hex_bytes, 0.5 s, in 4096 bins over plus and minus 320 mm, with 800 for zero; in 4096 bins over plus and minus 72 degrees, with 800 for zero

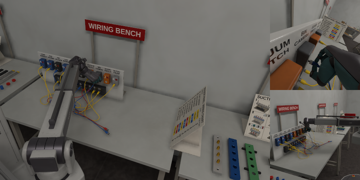R -245 881 1301, 9 96 28, 95 0 -31, 0, tips 17 36 104, 19 58 104, 7 32 70, -8 29 64, -18 31 57. Base. Camera 1047, 4 58 81, 100 -6 0

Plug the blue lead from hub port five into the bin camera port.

8447F980F7FD803801FF28058107F58027F77FC800800800800800800800800800800800800
